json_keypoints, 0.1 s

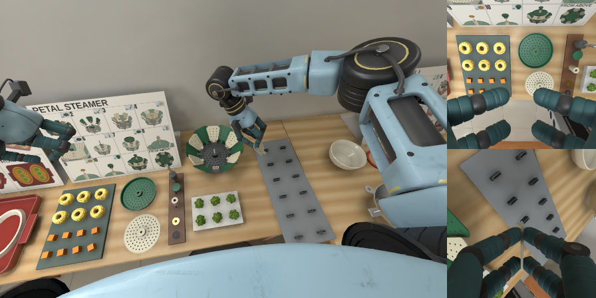R 439 -167 174, -30 -47 -83, -44 -70 56, 0, tips 19 -6 131, 19 8 131, -19 8 131, -19 -7 131. L 368 323 322, 0 0 -100, 0 -100 0, 20, tips 19 18 109, 19 -18 109, -19 -18 109, -19 18 109. Base. Head -9 57. Camera 123 -9 644, 53 -8 -84, -15 -99 0
{"right": {"points": [475.3, -110.5, 273.3, 443.7, -160.3, 168.3, 434.9, -174.4, 179.5], "thumb": [18.6, -5.9, 131.0], "index": [18.6, 8.2, 131.3], "middle": [-18.6, 7.6, 130.9], "ring": [-18.6, -7.1, 130.9]}, "left": {"points": [368.0, 323.2, 441.5, 367.7, 303.3, 321.5, 367.7, 343.1, 321.5], "thumb": [18.6, 17.8, 108.9], "index": [18.6, -18.1, 109.2], "middle": [-18.6, -18.1, 109.2], "ring": [-18.6, 17.7, 109.2]}, "base": [0.0, 0.0, 0.000], "head": [-0.152, 0.998]}

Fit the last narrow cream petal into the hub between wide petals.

{"right": {"points": [456.1, -84.9, 272.8, 435.9, -140.5, 167.9, 430.4, -156.2, 179.2], "thumb": [18.6, -0.3, 128.9], "index": [18.6, -1.2, 127.0], "middle": [-18.6, 0.4, 127.7], "ring": [-18.6, 0.1, 127.7]}, "left": {"points": [368.0, 322.9, 441.6, 367.8, 303.1, 321.6, 367.8, 342.9, 321.6], "thumb": [18.6, 18.0, 109.0], "index": [18.6, -18.4, 109.3], "middle": [-18.6, -18.4, 109.3], "ring": [-18.6, 18.2, 109.6]}, "base": [-0.1, 0.2, 0.000], "head": [-0.150, 0.998]}
